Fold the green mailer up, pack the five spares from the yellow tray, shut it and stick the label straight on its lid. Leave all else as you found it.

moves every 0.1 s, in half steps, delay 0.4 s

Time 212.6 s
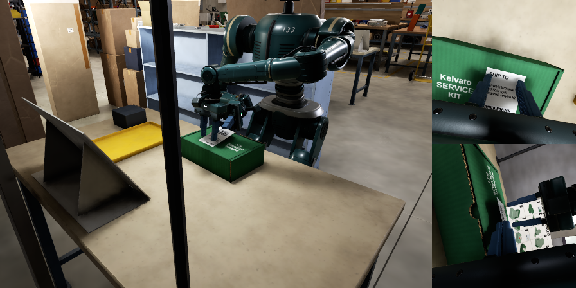C526 R509610502458518411486402487000e504608620 L496611483495600494430500571044e567543457

L500510500
hold
hold
hold
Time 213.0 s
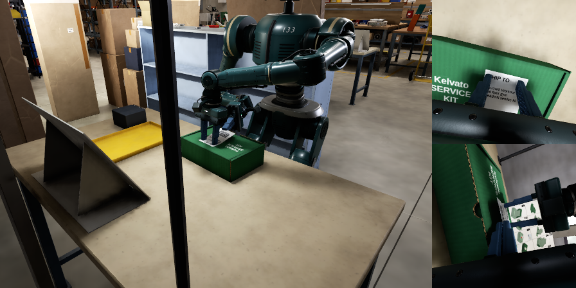C526 R509611502458519411485402486000e504608620 L496614484494600494430500572044e567545458

Re489498497
Re469494488
R501500499e455490482
Re453486479
R501500499499498499514e454484477
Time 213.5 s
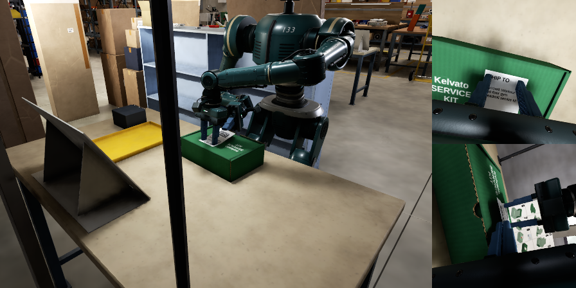C526 R509611502458519411485402486000e503608619 L496614484495600494431501572044e567545458

R501500499500498500509e467488485
Re485494492
R501498501
R500496503
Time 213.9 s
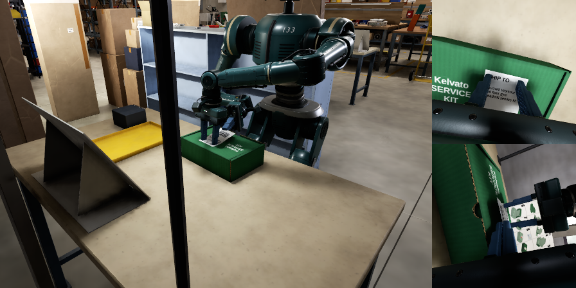C526 R509611502458518411485402487003e494606615 L496614484495600494431501572044e567545458

R500496508
R501496516
R498494527500502500500 L501508499
R495494535500504500500 L501504499
